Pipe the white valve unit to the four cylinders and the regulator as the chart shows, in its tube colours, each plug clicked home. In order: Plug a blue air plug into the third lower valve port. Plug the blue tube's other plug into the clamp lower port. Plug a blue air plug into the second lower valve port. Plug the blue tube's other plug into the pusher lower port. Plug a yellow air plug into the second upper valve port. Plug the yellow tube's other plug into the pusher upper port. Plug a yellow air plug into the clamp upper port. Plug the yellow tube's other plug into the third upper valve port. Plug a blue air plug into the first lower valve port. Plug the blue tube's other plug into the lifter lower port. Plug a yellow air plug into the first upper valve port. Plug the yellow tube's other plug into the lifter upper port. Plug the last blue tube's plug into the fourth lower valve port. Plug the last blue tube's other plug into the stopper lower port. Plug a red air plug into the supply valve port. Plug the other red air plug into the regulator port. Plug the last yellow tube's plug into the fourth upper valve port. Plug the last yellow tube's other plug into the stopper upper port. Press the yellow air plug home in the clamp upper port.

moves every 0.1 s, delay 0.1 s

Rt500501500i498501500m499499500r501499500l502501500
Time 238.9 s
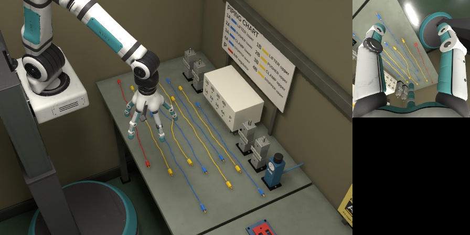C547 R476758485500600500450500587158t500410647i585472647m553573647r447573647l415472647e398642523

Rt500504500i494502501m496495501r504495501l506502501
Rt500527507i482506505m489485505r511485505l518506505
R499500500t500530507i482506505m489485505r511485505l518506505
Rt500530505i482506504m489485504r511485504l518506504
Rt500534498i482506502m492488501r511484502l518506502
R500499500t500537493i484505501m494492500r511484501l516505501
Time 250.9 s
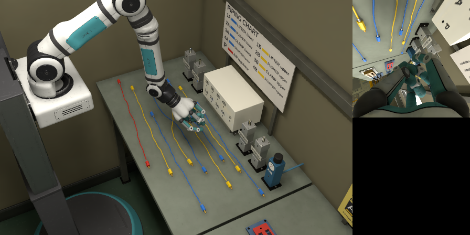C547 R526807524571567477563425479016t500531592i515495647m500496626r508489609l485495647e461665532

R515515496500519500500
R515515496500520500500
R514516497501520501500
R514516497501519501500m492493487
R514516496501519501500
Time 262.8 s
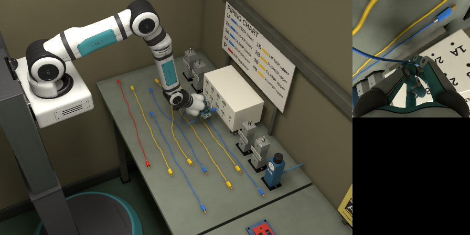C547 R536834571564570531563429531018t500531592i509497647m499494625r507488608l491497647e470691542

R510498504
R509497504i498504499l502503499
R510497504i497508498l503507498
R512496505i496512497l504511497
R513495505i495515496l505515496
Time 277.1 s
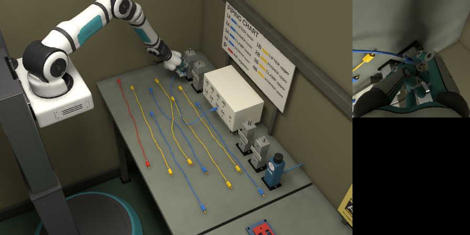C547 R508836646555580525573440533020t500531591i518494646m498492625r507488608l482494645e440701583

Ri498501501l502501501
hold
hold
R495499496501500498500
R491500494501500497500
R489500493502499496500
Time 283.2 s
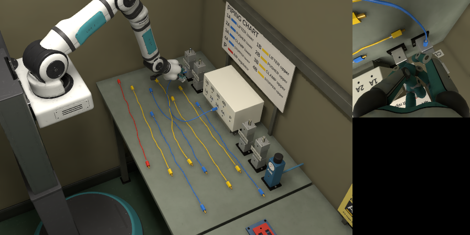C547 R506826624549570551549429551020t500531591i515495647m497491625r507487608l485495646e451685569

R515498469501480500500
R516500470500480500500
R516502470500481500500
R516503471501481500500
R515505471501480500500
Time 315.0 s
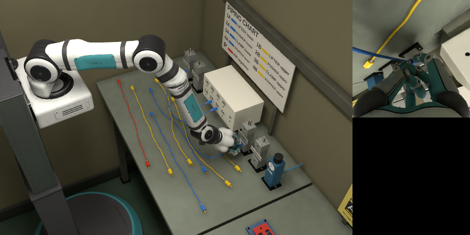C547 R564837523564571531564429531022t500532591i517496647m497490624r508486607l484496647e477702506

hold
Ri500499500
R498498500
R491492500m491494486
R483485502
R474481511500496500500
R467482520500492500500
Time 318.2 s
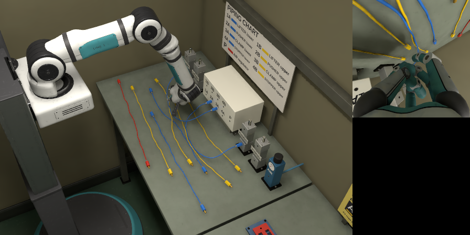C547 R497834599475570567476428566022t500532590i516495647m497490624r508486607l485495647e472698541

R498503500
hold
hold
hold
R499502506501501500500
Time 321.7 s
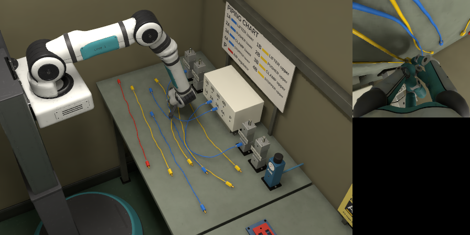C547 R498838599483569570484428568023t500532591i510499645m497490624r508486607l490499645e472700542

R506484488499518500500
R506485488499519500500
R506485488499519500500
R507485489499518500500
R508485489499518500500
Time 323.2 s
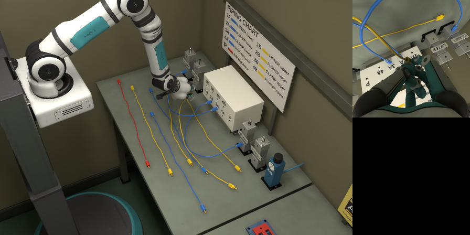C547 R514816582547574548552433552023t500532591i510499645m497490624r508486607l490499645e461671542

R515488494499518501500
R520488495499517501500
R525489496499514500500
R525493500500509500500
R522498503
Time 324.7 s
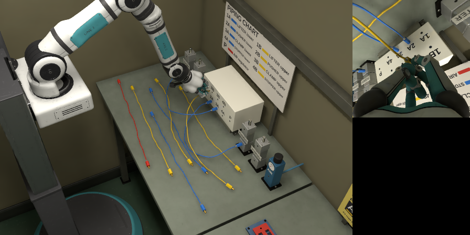C547 R531813582556578527570438534023t500532590i510499645m497490624r508486607l490499645e459670546

R505512505
R507505503
R506501502
R505499501
R505498501
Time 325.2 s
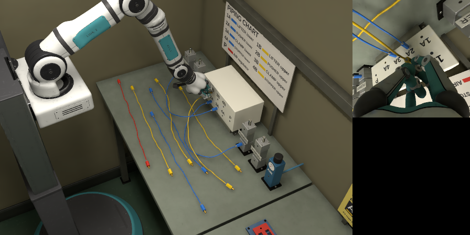C547 R534818585554580526572440535023t500532591i510499645m497490624r508486607l490499645e461676548

R505497501
R505497502
R506497502
hold
R503498501500500499500
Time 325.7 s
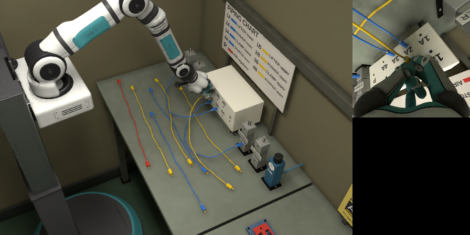C547 R536817586554580526572440535023t500532590i509496645m497490624r508486607l490497645e461676548

R503498501
hold
Ri504499499l496499499
Ri508498500l493498500
Rl492498500
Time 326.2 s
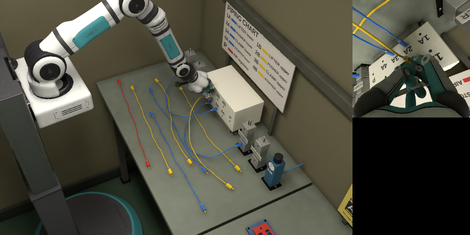C547 R537817586554580526572440535023t500532590i510496644m497490624r508486607l489496645e461676548

Ri508498500l493498501
Ri503499501l498500501
Ri500500501l501501501
Ri498501502l503501501
Rm491494486
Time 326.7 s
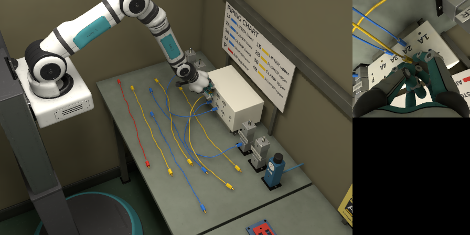C547 R537817587554580526572440535023t500532590i518494646m497490624r508486607l483495646e461676548

hold
hold
R495499496501500499500
R491500494501500497500
R489500494502500495500
R489500494502500495500
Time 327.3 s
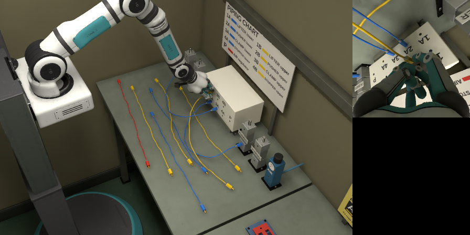C547 R536817586556579527571438534023t500532590i516495646m497490624r508486607l485495646e461676548

R489500494503500495500
R490501495503500495500
R492504495502500496500
R495506497501500497500
R497504498501500498500
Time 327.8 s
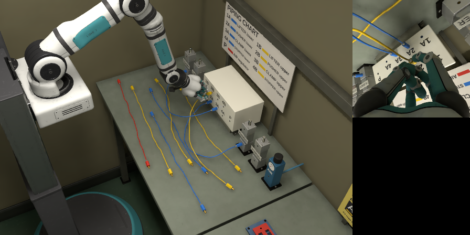C547 R531818583562572530565431531023t500532591i516495646m497490624r508486607l485495646e461677549

R499501499
hold
hold
Ri493503499l507502499
hold
Ri493502499l507502499
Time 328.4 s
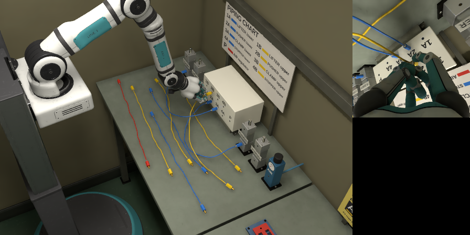C547 R530819583564571530564430531023t500532590i515495647m497490624r508486607l486495646e462678549

Ri496501500l504501500
Rl502501501
hold
hold
hold
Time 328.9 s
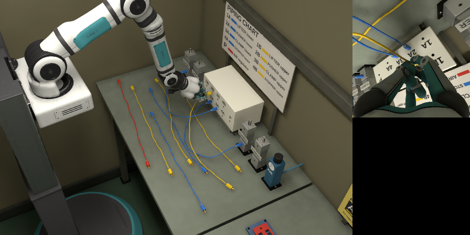C547 R530819583564571530564430531023t500532590i509497647m497490624r508486607l491497647e462678549

hold
R505499501
R510498504
R510498504
R510497504i498504500l502504499
R511497504i497508499l502508497
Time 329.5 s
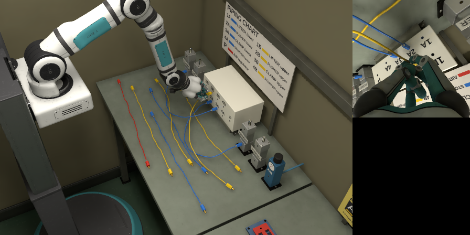C547 R532819584563572530564430531023t500532591i508494647m497489624r508486607l492494647e462679549

R512497505i497512498l502512496
R513496505i496514497l504514495
R514495505l507515494
R515494505i496514496l507515495
R512495504i502503499l503502499
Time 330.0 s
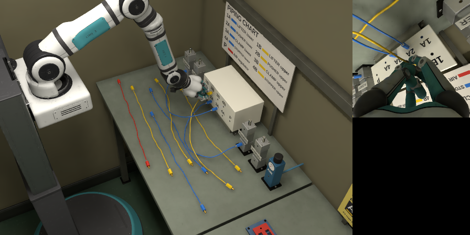C547 R533818584562572530565431531023t500532590i506496647m497490624r508486607l490496647e462678549

R508496503i503504499l504503499
R504498501i503507498l505506498
R502500500i502513498l505512497
Ri499513497l504514496
Ri496514497l503514496
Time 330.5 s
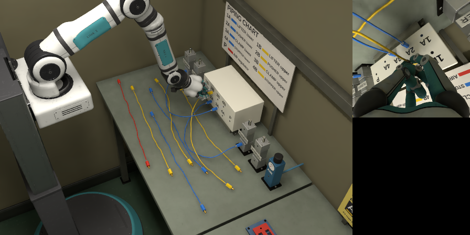C547 R533818584563572530565430531023t500532591i510496647m497489624r508486607l494495647e462678549

hold
Ri505498500l493497501
Ri507496500l493495501
Ri507496500l494494500
Ri508498500l492499500
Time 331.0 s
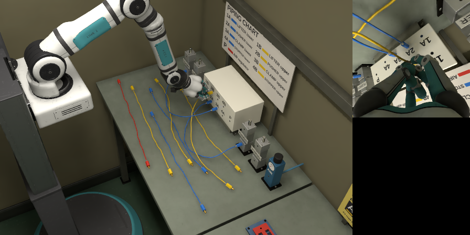C547 R533818584563571530564430531023t500532590i512496646m497490624r508486607l491494646e462678549

Ri503500500l490504500
Ri499501501l487508502
Rl493507502
R498499498l501501501
Ri499500499l506497499
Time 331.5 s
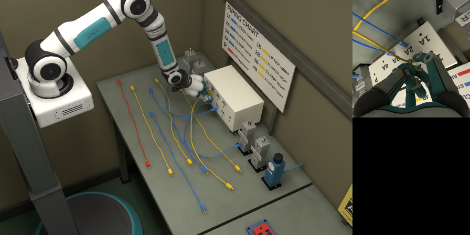C547 R534818585564571530564430531023t500532591i517496647m497489624r508486607l478499647e462678549

Rl506496499
Ri500499500
hold
hold
R495493493
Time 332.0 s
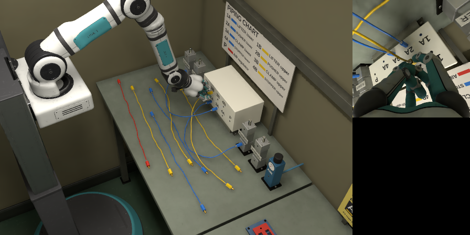C547 R534818585564571530564430531023t500532590i516495647m497489624r508486607l484495647e462678549

R490486485
R491482472500502500500
R494484461500505500500
R498487455500510499500
R502490454500515499500
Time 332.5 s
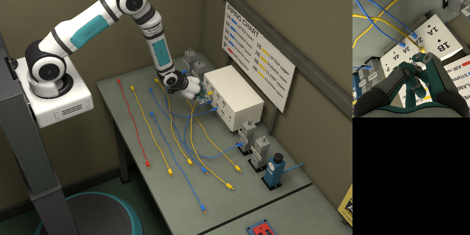C547 R530811572565571527565429528023t500532590i516495647m497489624r508486607l484495647e461671543

R504494454500517500500
R505496455500518500500
R506498456500519500500
R508498456500519499500
R508500456500519499500
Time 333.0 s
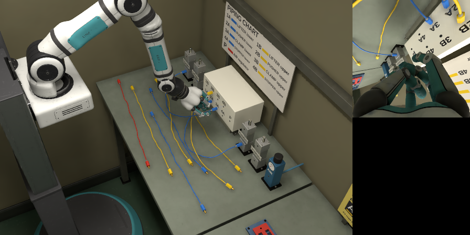C547 R534809548571571506570429506023t500532590i516495647m497489624r508486607l484495647e461667535

R508502456500519500500
R509503457499519500500
R509504457499519499500
R509506457499518499500
R510507457500518500500
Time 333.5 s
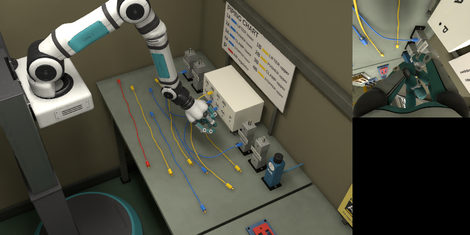C547 R539811524569570482568428482023t500532590i516495647m497489624r508486607l484495647e464670529

R510509457500519500500
R509510458499519500500
R509513460499519500500
R510515460500518499500
R510520460500516499500
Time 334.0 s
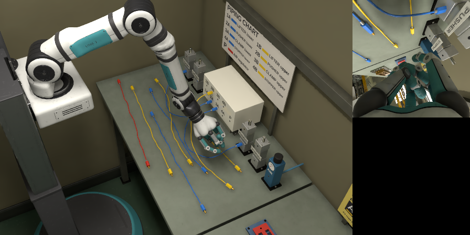C547 R544817501559570459558428461023t500532591i516495647m497489624r508486607l484495647e470677523

R509524460499514500500
R507529465499509500500
R506532473500504500500
R503529483
R501523492
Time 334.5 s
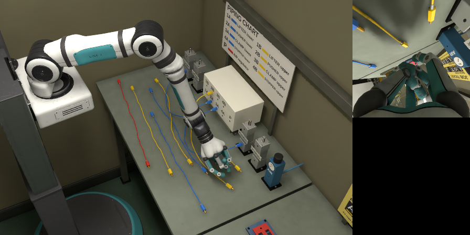C547 R549832483551570450550428451023t500532590i516495647m497489624r508486607l484495647e476693514

R499512498
R499503500
hold
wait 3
R498499501
hold
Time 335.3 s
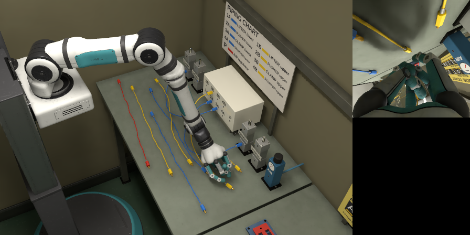C547 R549837482551570450550428452023t500532590i516495647m497489624r508486607l484495647e477699513

hold
hold
R503503495
R507507491500500499500
R508513491
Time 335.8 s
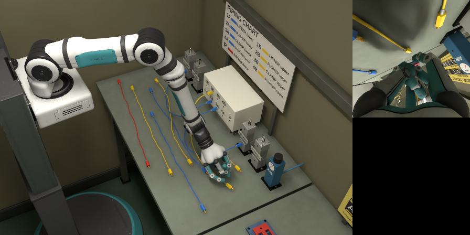C547 R549837482551570450550428452023t500532590i516495647m497489624r508486607l484495647e477700513

R506517494
R502516497
R499511499
R499505500
hold
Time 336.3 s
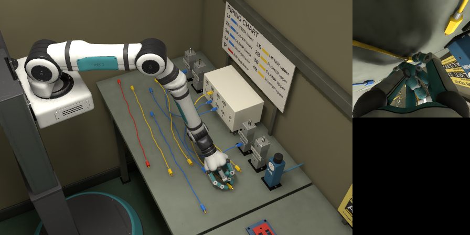C547 R552845479552569450549428452023t500532590i516495647m497489624r508486607l484495647e478709511

hold
hold
Ri487504494l512504495
hold
Ri487504493l512504494
Ri486503492l514503492
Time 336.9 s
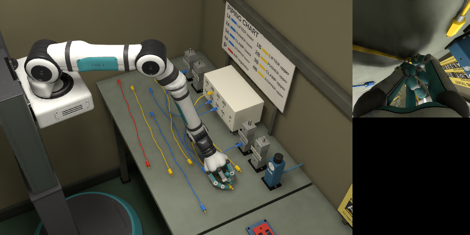C547 R552846479552569450549428452023t500532591i510498645m497489624r508486607l489498645e478709511

hold
Rl514501492
Ri486501491
hold
hold
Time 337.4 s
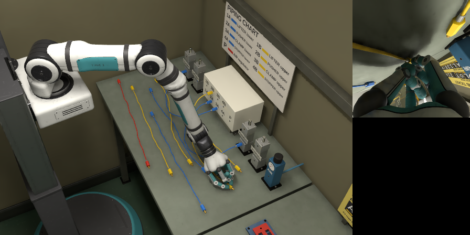C547 R552846479552569450549428452023t500532590i510499645m497489624r508486607l490499645e478709511

R499489501
R498479504500499500500
R498471508500494500500
R497469512501489501500
R497471513501484501500
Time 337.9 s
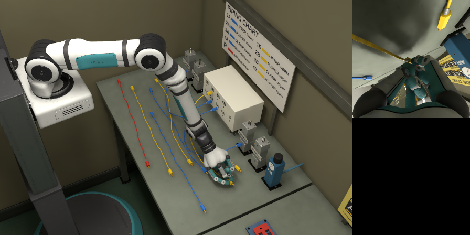C547 R552839481554569452551428453023t500532591i510499645m497489624r508486607l490499645e477702511

R497476513501482501500
R497479513501481501500
R498479514500480501500
R497480515500480501500
R498481516501481501500
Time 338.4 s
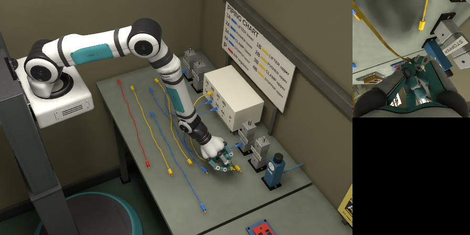C547 R551826489565571472565429472023t500532590i510499645m497489624r508486607l490499645e474686508

R499481516501481501500
R499481516500480502500
R499482517500480502500
R500482518501481501500
R501482518501481501500
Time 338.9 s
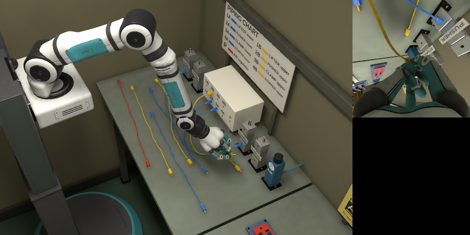C547 R551816498568573496573432497023t500532590i510499645m497489624r508486607l490499645e470676504

R502483518500480501500
R503483519500480501500
R505484520500480501500
R509485523500482501500
R512487525500485502500
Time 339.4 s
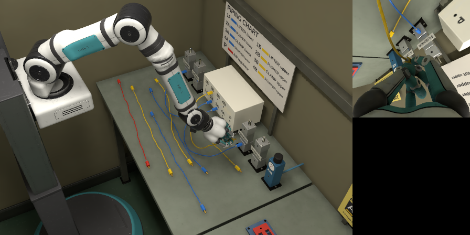C547 R553808509564574519571433522023t500532590i510499645m497489624r508486607l490499645e466670502

R515491523500490501500
R516495518
R510499510
R503499503
hold
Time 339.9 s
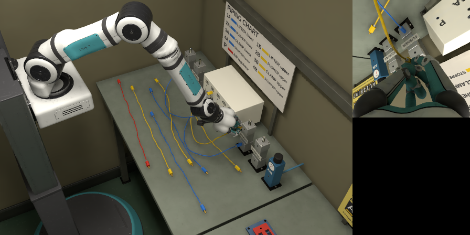C547 R560805519559575528568434533023t500532590i510499645m497489624r508486607l490499645e467672506

hold
hold
R500505503499500502500
R501512506498500504500
R502516508498499504500
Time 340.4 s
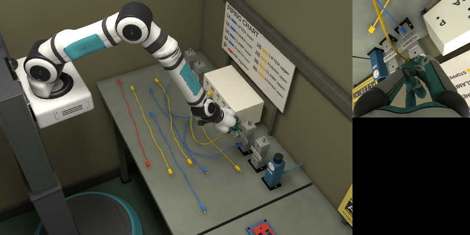C547 R560805519559576528569435533023t500532591i510499645m497489624r508486607l490499645e468672506

R503516507498499504500
R505510506
R505505505
R505501504
R504500503
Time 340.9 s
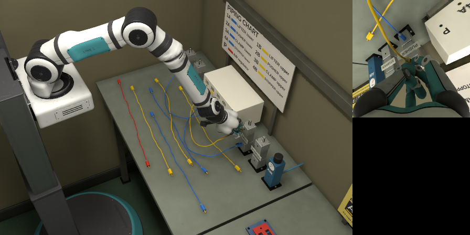C547 R563812523554580527572440535023t500532590i510499645m497489624r508486607l490499645e471678509

R504498502
R504497502
R505497502
R505497503
hold
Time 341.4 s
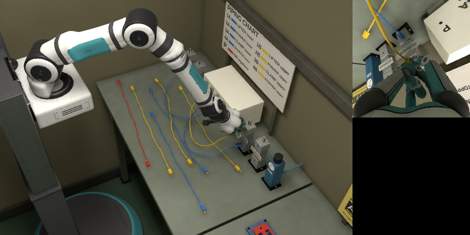C547 R565812524554580526572440535023t500532591i510497645m497489624r508486607l490497645e471680509

hold
hold
Ri504499499l496499499
Ri507498500l493498500
Ri508498500l492498500
Ri508498501m491494486l492498501
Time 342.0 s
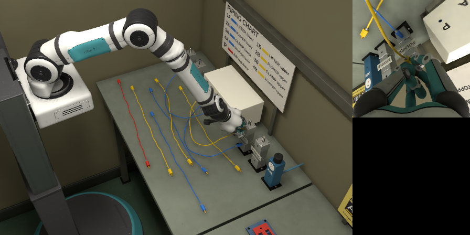C547 R566812525554580526572440535023t500532590i512496644m497489624r508486607l488495644e471680510

Ri502499501l498500501
Ri499500501l501501501
Ri497501501l503501501
Ri498501501
hold
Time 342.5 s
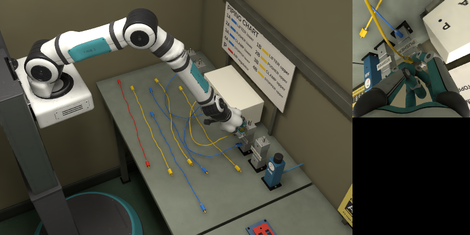C547 R566812525554580527571440535023t500532590i517494646m497489624r508486607l483495646e472680510

R499499500
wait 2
R495499498501500499500
R490499496502500497500
R488499495502500496500
R489500495502500495500
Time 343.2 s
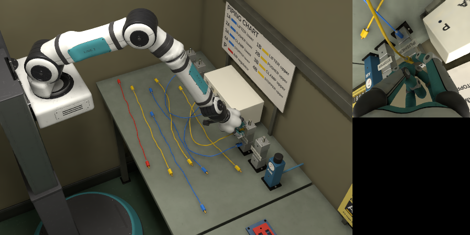C547 R565812524556578528570438534023t500532591i516495646m497489624r508486607l485495646e471679509

R490501495502500495500
R490502495502501495500
R492504497502501495500
R495506498502500496500
R497504499
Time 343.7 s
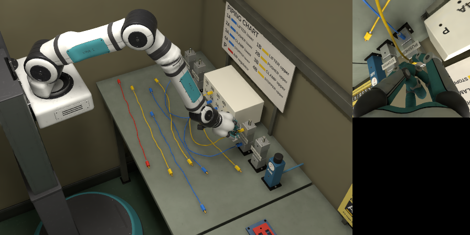C547 R560813522563572530565431531023t500532590i516495646m497489624r508486607l485495646e471679506

hold
hold
Ri493502499l507502499
hold
Ri493502499l507502499
Ri496501500l504501500
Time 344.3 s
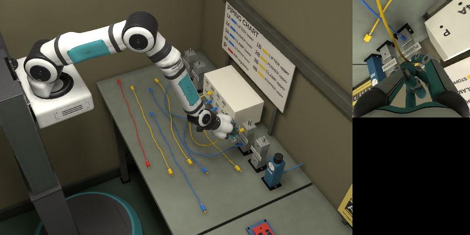C547 R560814522564571531564429531023t500532590i512496646m497489624r508486607l489496646e471680506

Rl502501501
Ri498501500
hold
hold
hold
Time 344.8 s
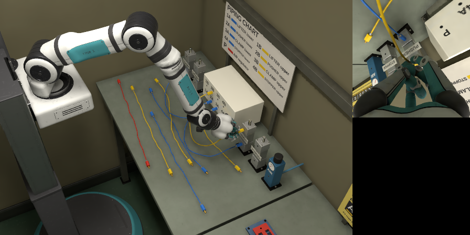C547 R560814522563571531564429531023t500532590i510496647m497489624r508486607l491497647e471680506

R505499502
R509498505
R509498505
R509497505i498504499l501503499
R510497505i496508498l501507498
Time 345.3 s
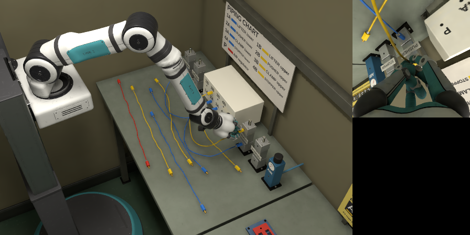C547 R562814522563571530564430531023t500532590i509493647m497489624r508486607l492493647e472681506

R511497506i496513497l501512498
R512496506i494515496l502514497
R512495506i493515495l504514497
R510495505i493515494l505515496
R511495505
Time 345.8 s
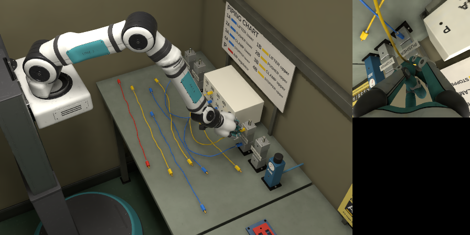C547 R562813523562572530565431531023t500532591i507495648m497489624r508486607l491496647e472681507

R507496503
R503497502
R503497502
Ri499499498l501498498
Ri501495499l500495499
